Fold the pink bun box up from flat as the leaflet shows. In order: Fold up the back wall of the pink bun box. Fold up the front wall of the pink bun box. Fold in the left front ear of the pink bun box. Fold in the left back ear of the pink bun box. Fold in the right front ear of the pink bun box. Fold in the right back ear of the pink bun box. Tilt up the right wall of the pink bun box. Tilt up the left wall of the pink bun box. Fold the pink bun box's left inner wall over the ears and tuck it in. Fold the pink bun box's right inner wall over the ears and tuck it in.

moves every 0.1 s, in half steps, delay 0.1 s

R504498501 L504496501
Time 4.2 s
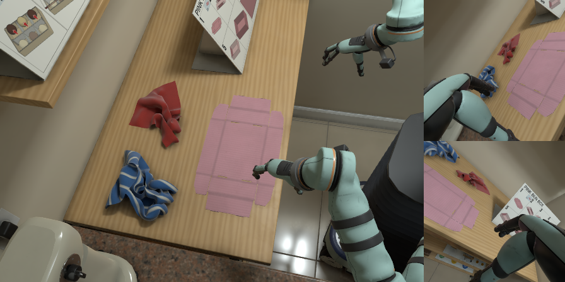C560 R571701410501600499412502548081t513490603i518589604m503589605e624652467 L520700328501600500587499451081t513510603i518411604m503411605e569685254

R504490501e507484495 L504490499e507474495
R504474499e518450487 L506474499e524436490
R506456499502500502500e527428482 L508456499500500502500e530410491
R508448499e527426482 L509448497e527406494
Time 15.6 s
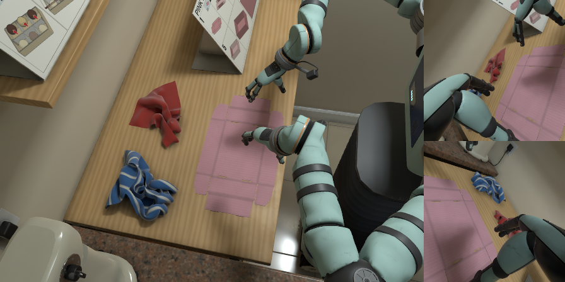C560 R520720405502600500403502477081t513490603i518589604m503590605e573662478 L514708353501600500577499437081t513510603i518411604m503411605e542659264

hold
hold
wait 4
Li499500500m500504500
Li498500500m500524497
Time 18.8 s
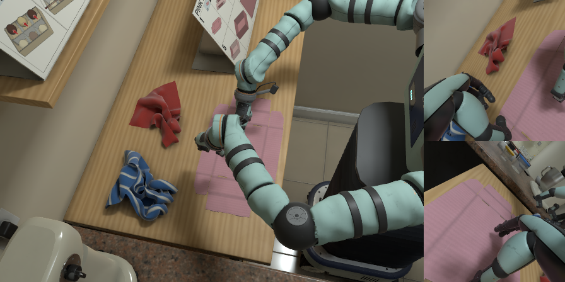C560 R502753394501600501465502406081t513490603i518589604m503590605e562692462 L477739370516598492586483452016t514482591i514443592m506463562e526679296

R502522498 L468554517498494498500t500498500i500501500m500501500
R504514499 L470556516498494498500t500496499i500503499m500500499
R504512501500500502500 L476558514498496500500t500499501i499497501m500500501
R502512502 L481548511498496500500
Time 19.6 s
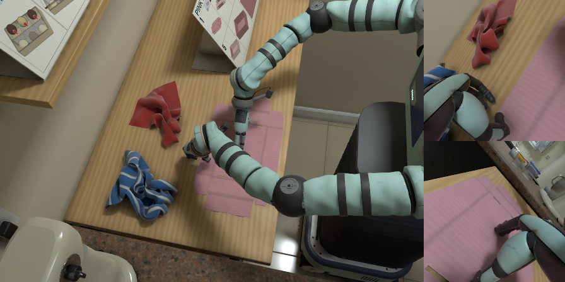C560 R501760394500600499475499403081t513489603i518589604m504590604e562699458 L466761376520598491588478458012t514477591i514443591m506463562e527693316

hold
hold
R502516500 L502504500
L502512500
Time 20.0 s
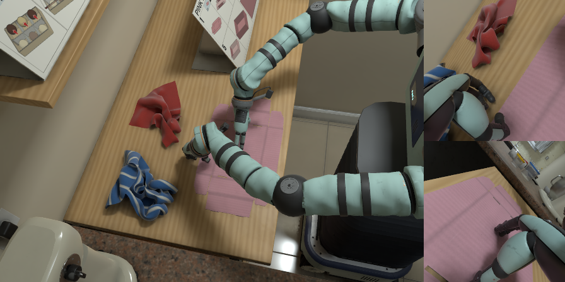C560 R501760394500600499474499403081t513489603i518589604m504590604e563699458 L466761376520598491588478458012t514478590i514443591m506463562e527693316

R504518499m499499502 L504512499
L508508497
L509504495
Rt501501500 L511502494
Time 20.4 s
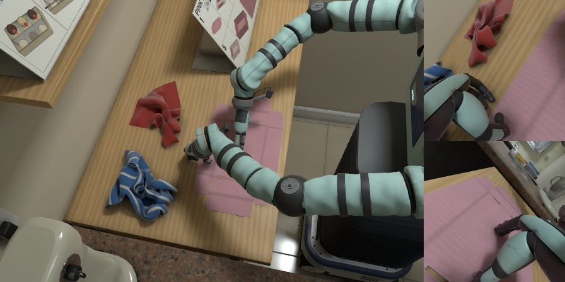C560 R501760394499600499474498403081t512489603i518589604m504590605e563699458 L467763376519598491588479458012t514478590i514443591m506463562e527695316

L513500494
Rt501502501m499499503 L513500494
L510498497i500501501e499492494
L506496497
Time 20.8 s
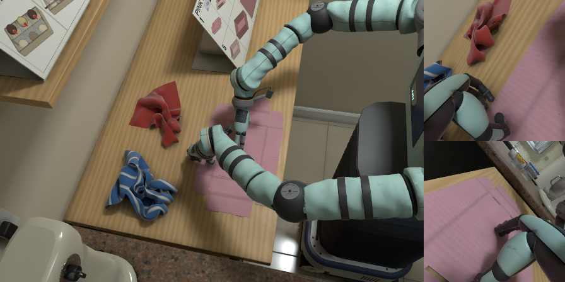C560 R501760394499600498474498403081t513489603i518589604m504590605e563699458 L469763375519598491588479458013t514478590i514441591m506463562e527694313

L504494497i500505500
Rm499498502 L504490497i501506499
Rm499498501 L504484497i501507498
L506482497i501508497
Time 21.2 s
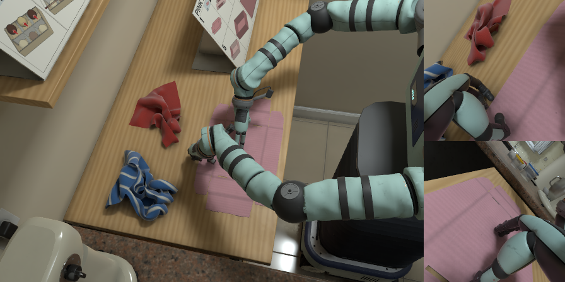C560 R501760394499600498475498403081t513489603i518589604m504590606e563699458 L470762375519598491588479458015t514478590i513438593m506463562e527693312

L510480497i501509497
L514478496i502510496
L516478496i502511496
R502518500t501503501 L516480496i502512495
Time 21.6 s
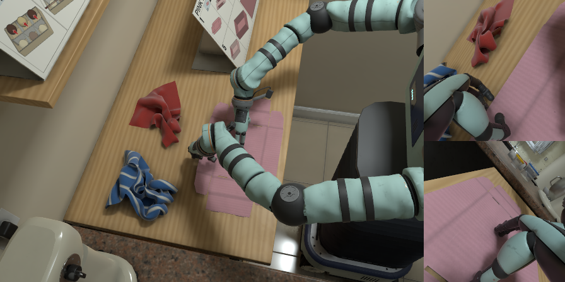C560 R501760394499600498475498403081t513489603i518589604m504590605e563699458 L471758375519598491588479458015t514478590i513438593m506463562e526690310

L500490500i502513495
Rm498499502 L480502505
Rm498499502 L471522506i501505499
Rt501503501 L475540506i499496502
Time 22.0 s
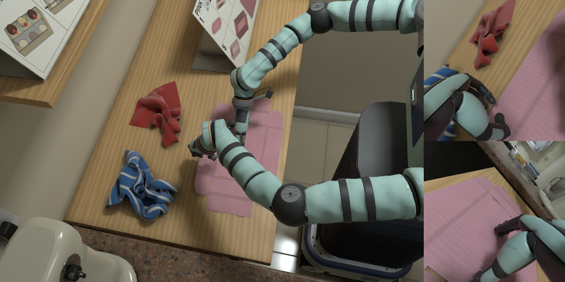C560 R501760394499600498475498403081t513489603i518589604m504590605e563699458 L470756375519598491588479458010t514478590i515449589m506463562e526689310

L486538504i499494503
Rm498498502 L498520500i499494502
L511506494
L521498491
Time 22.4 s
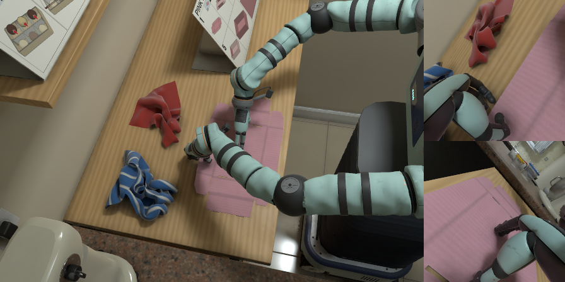C560 R501760394499600498475498403081t513489603i518589604m504590605e563699458 L467763376520598491588478458011t514478590i515445591m506463562e527694316

L519482493
L518466495
Rm497498501 L527456492
L543454488e493462454
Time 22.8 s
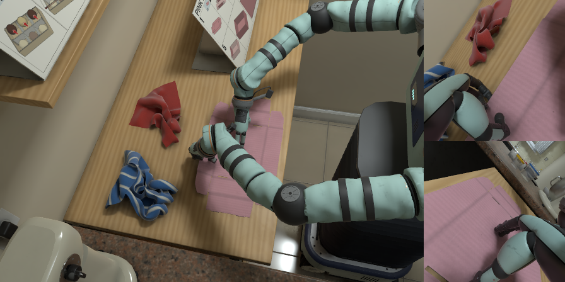C560 R501760394499600498475498403081t513489603i518589604m504590605e563699458 L471759375519598491588479458013t514478590i514442592m506463562e526691310

L556468484i500503499
L562490483
L554508484i500504499
L543520488i500504499
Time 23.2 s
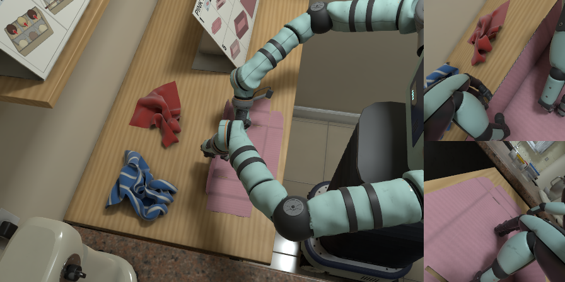C560 R501760394500600498475498403081t513489603i518589604m504590605e563699458 L483753372519598491588479458014t514478590i514441592m506463562e526685300

L529526492
L521526493i500504499
L514518496
L510514497
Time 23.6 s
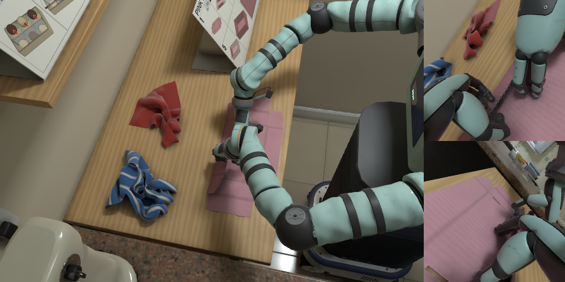C560 R501760394500600498475498403081t513489603i518589604m503590605e563699458 L489757370519598491588479458013t514478590i514442591m506463562e527687296

Rm497497502 L508510497
Rt501504501 L506506497i500506501
L496488501
L488466502500500500500i501507501
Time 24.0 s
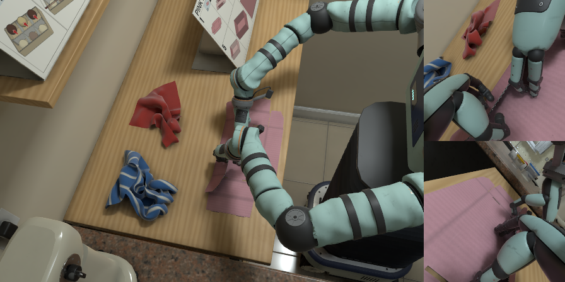C560 R501760394500600498475498403081t513489603i518589604m503590605e563699458 L490758370519598491589479458013t514478590i514441590m506463562e527687296

L502452498503498506500
Rt501505501 L527450492506494513500
L558470484507492519500i500499500
L582494478507490521500i499496500
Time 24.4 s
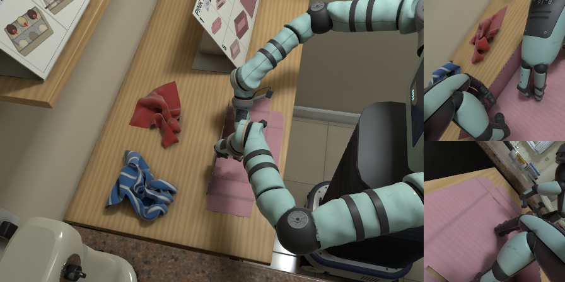C560 R501760394499600498475498403081t513489603i518589604m503590605e563699458 L492749370514599494590485460010t514478590i515448591m506463562e527683293

Rt502506501 L591514475507490519500
Rt502506501 L591526475507492517500
Rt502506501m498496503 L586538478507492517500
Rt502505501 L578546481506492515500i500499500e515556494
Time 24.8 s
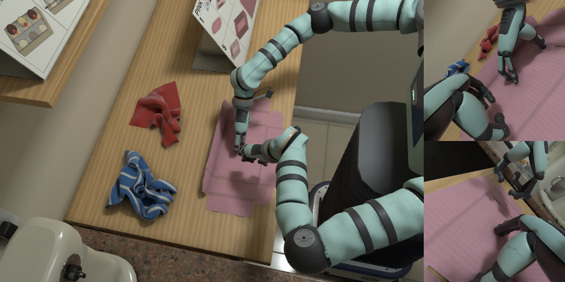C560 R502760394500600499475499403081t513491603i518589604m503591605e563699458 L510750365498600500594501466012t514478590i514444592m506463563e530687285

Rt501503500 L559548486505494509500
Rt501502500m498496502 L537544491503498506500
L519528493501500504500
hold
